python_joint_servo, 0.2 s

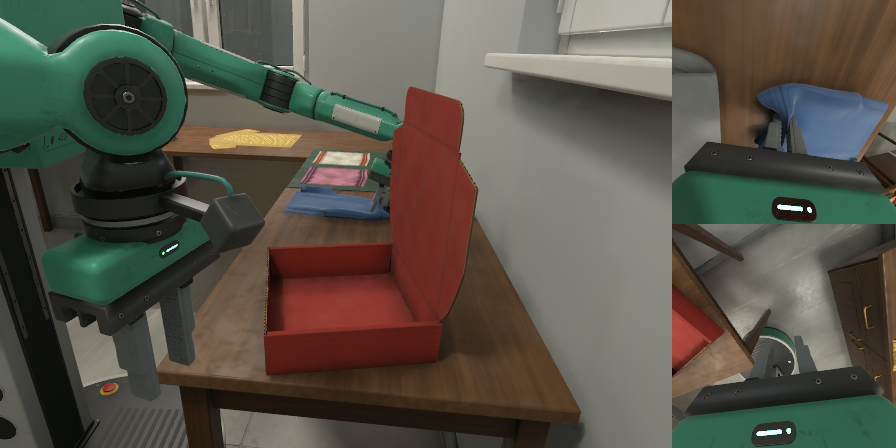R joints 68 88 -76 123 -95 83 -124, 419 -450 170, 1 0 -100, -34 -94 0, 30. L joints 66 33 -78 58 80 -97 -72, 657 328 16, -34 3 -94, -94 9 34, 9. Torso joints 651. Base. Camera 554 -714 404, 0 92 -39, 100 1 2
right.servo_j([1.192, 1.530, -1.331, 2.155, -1.664, 1.455, -2.165])
right.gripper.move(0.030)
left.servo_j([1.156, 0.584, -1.368, 1.016, 1.404, -1.688, -1.250])
left.gripper.move(0.009)
torso.move(0.651)
base.move(0.000, 0.000, 0.000)

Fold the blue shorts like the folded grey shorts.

right.servo_j([1.192, 1.530, -1.331, 2.156, -1.664, 1.456, -2.165])
left.servo_j([1.157, 0.610, -1.364, 1.072, 1.395, -1.679, -1.220])
left.gripper.move(0.004)
